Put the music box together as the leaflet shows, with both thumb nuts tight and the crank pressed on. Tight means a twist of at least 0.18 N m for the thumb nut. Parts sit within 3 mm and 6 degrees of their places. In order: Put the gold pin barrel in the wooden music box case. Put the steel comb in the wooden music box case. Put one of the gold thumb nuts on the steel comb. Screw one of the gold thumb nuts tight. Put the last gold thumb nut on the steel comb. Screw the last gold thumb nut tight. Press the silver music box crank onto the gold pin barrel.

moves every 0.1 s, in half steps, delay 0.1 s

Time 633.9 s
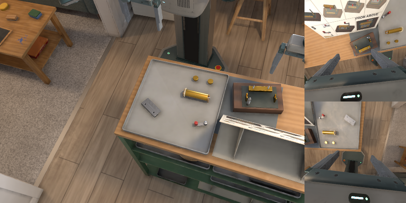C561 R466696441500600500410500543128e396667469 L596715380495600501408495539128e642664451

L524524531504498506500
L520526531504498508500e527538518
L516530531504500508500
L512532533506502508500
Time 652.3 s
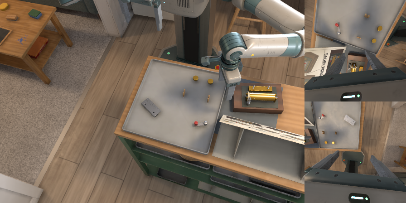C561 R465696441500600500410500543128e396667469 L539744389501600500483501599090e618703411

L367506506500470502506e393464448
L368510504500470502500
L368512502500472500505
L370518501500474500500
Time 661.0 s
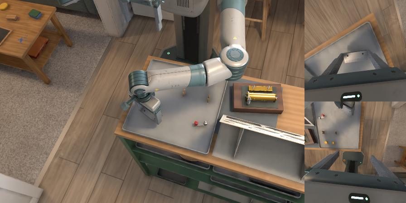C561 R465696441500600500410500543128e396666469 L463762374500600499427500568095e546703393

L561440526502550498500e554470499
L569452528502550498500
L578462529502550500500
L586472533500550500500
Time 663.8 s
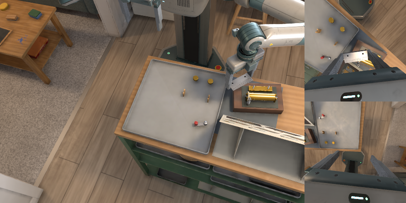C561 R466696441500600500410500543128e395667469 L556744397499600500589501545095e634703424

L582502507500550500500
L578508504500550500500
L572514502500550500500
L562522500500546500500
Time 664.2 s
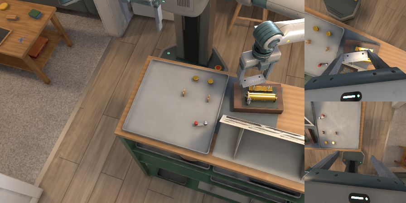C561 R465696441500600500410500543128e395667469 L571745398500600500599500515095e643704434

L552528499498538500500
L538530500498528500500
L526530501498518500500
L514528503500510498500
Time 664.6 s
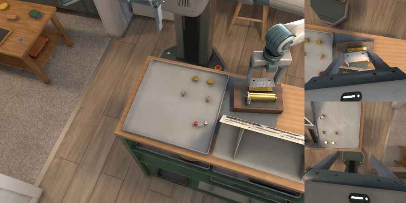C561 R465696441500600500410500543128e395667469 L580749397499600500600501495095e648705442

L506524502
L500518502500502500500
L500512502
hold
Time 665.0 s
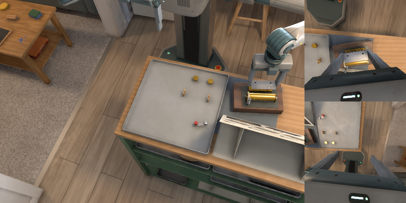C561 R465696441500600500410500543128e395667469 L582754397500600501599500488095e650706444

hold
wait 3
L498496504
hold
L496496504
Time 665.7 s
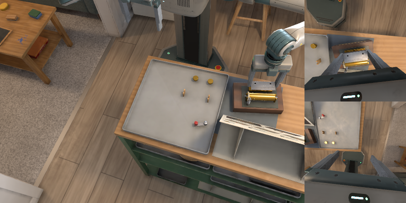C561 R465696441500600500410500543128e395667469 L582755397499600500599501488095e650706445

hold
hold
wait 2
L500498502
L500500502
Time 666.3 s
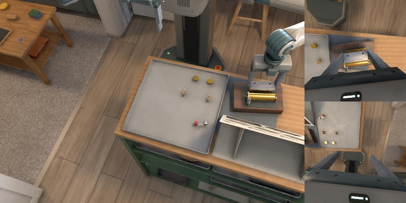C561 R465696441500600500410500543128e395667469 L582755397499600500599501488095e650706445

L498502500
L498504502
L498504502
L500504502
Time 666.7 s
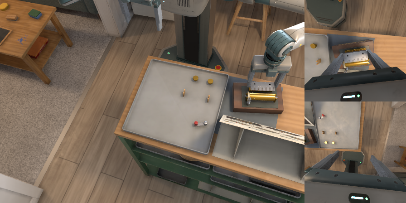C561 R465696441500600500410500543128e395667469 L582756397500600500599501488095e650706445

L500504502
L500504502
L500504504
hold
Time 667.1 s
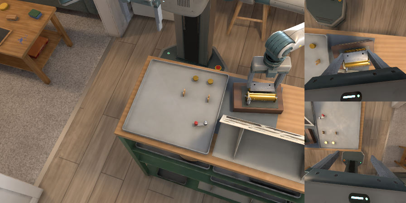C561 R465696441500600500410500543128e395667469 L582757397499600500599501488095e650706445

hold
hold
L498496502
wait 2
L500498502
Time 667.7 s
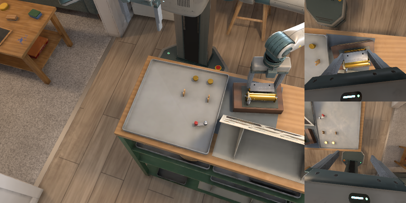C561 R465696441500600500410500543128e395667469 L582758397499600500599501488095e650706445

L500500502
L500504504
L498506504
L498508504
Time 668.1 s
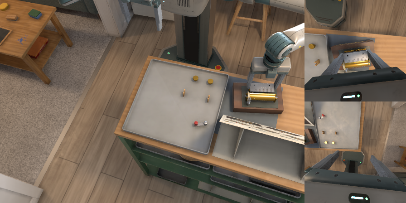C561 R465696441500600500410500543128e395667469 L582758397499600500599501488095e650706445

L498510502
L500510502
L500510502
L500508502
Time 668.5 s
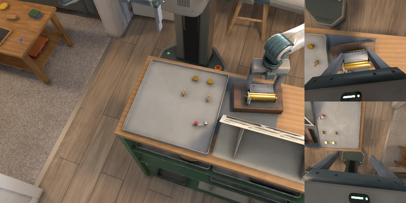C561 R465696441500600500410500543128e395667469 L582761397500600500599501488095e650706445

hold
hold
L498500504
hold
hold
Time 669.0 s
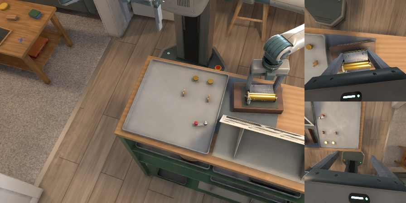C561 R465696441500600500410500543128e395667469 L582762397500600500599500488095e650706446

hold
L498502504
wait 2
L498502504500500500514
L500502502500500500510
L500500502
hold
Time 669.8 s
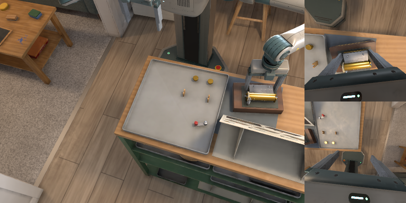C561 R465696441500600500410500543128e395667469 L582762397500600500599500488105e650706446

hold
L498486504
L500472504
L500452502
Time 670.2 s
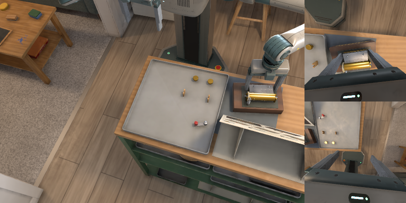C561 R465696441500600500410500543128e395667469 L582762397500600500599500488105e651706446

L500440502
L498440502
L498448502
L500466504
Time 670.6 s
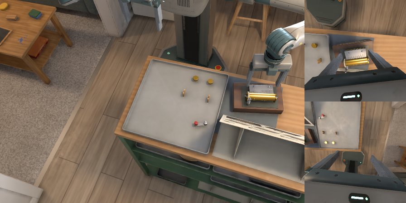C561 R465696441500600500410500543128e395667469 L582753397500600500599500488105e650706445

hold
hold
hold
hold
L496496502500496500503
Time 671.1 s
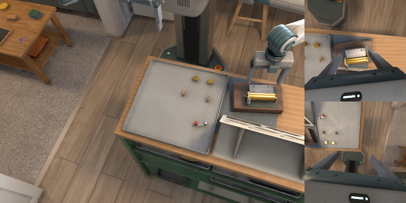C561 R465696441500600500410500543128e395667469 L582750397500600500599500488105e649705444

L492494504500490500494
L484490507500482500500
L475486511500472500493
L469484514500464500494
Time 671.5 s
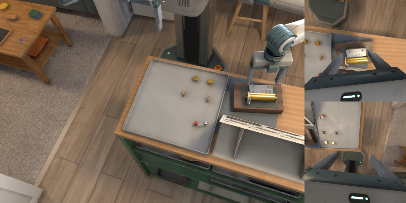C561 R465696441500600500410500543128e395667469 L580750398500600500600500494096e649705443

L465482516500456500493
L461484518500452500500
L459488518500450500496e480494471
L461494518500450500500
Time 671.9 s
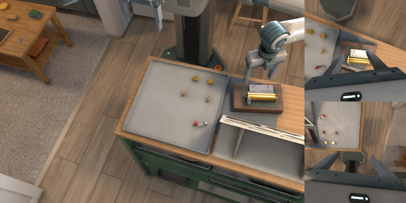C561 R465696441500600500410500543128e395667469 L575747400500600500598500518085e646705439

L461498518500450500497
L463504518500450500500
L463506516500450500497
L463506516500450500500
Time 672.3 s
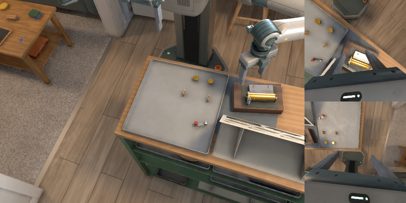C561 R465696441500600500410500543128e395666469 L570747402500600500591500541082e643705435

L461504516500450500496e479494475
Re504506500 L463504516500450500500
L463504514500450500497e479494477
L463506516500450500500
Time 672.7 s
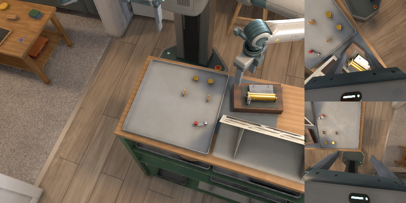C561 R465696441500600500410500544128e395666469 L563749404500600500574500567072e640704431

L463504516500450500497
L463506518500450500500
L463506516500450502496
L463506516500450502500
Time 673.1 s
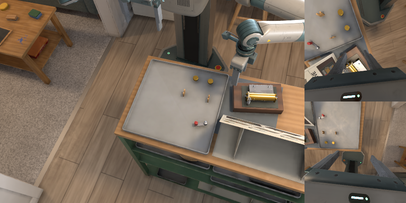C561 R465696441500600500410500543128e395666469 L557750406500600500552500585065e637704427

L463506516500450500497
L463506516500450500500
L463506516500450500497e471494474
L463506516500450500500
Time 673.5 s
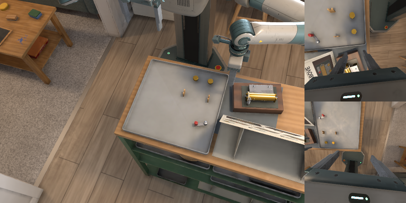C561 R465696441500600500410500543128e395666469 L552751408500600499527500596059e633704423

L463504516500450500497
L463504516500450500500
L463506518500450500496
L463506518500450500500
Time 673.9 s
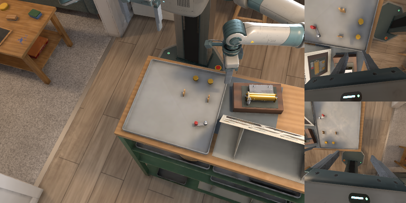C561 R465696441500600500410500543128e396667469 L546752410500600500499500600052e628703419

L463508516500450502500
L463510516500450502500
L465516516500450502496
L467522516500450500500
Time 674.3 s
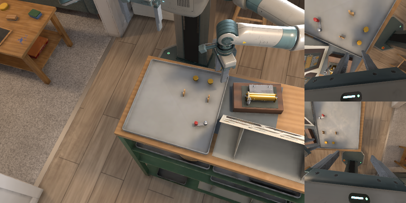C561 R465696441500600500410500543128e396667469 L541754412500600499475501597052e624703415

L469530516500450500500
L471534514500450500500
L471538516500452500500
L473536514500454500500e477510485
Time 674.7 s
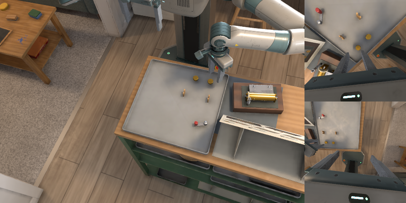C561 R465696441500600500410500543128e396667469 L536758414500600500449501586048e619704411

Re500504498 L477534513500460500503
L483524509500468502500e486506491
L488514507500478502495
L494510508
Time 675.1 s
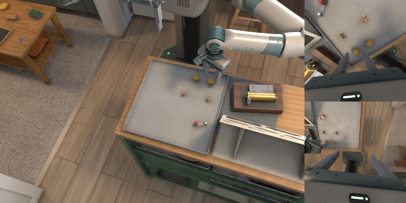C561 R465695440500600500410500543128e396667469 L532764415501600500431501572051e616705409

L496504506500494500500
L498500504
hold
hold
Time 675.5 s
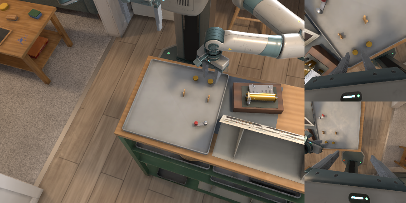C561 R465696441500600500410500543128e395666468 L531765416500600500427500568046e615706409

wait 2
L500502502500500500503e500512500
L500508502500500500496
L500518502
L500524500500500500495
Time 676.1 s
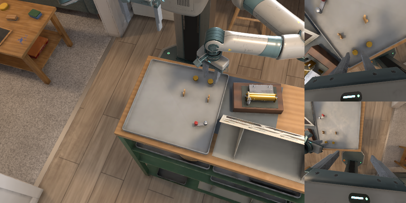C561 R465696441500600500410500543128e395666469 L531766416500600500427500568042e615707409

L500528502
L500528502
L500524502
L500518502
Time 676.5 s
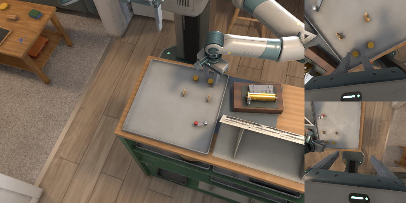C561 R465696441500600500410500543128e395666469 L531770416500600500427500568039e615710409

L500512502
L500506502498500500503
hold
L500498504498500500493
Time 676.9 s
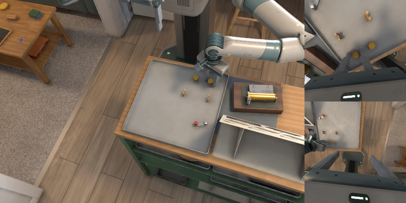C561 R465696441500600500410500543128e395666469 L532773416500600500427500568039e616711409

L500496504500500500500
hold
hold
L498498502500500500493
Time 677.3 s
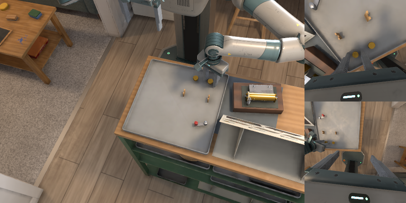C561 R465696441500600500410500543128e395666469 L532773416500600500427500568042e616711409

hold
L498498502500500500493
hold
L500498502500500500493
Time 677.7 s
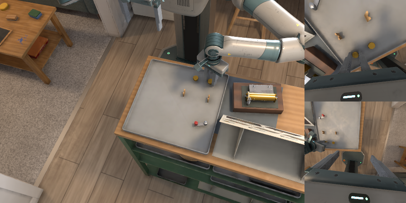C561 R465696441500600500410500543128e395666469 L532773416500600500427500568027e616711409

hold
L500498502500500500493
hold
L500498502498500500493
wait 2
